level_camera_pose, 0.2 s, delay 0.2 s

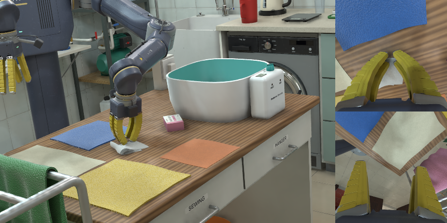R -512 398 1675, 0 100 0, -9 0 -100, 110. L -203 624 1733, -13 97 18, 82 0 57, 11. Camera 634, -3 30 95, 99 10 0
R372600669500600500491500400110 L449656683487597518582500557011

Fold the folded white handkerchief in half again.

L451650680489598516583500556024
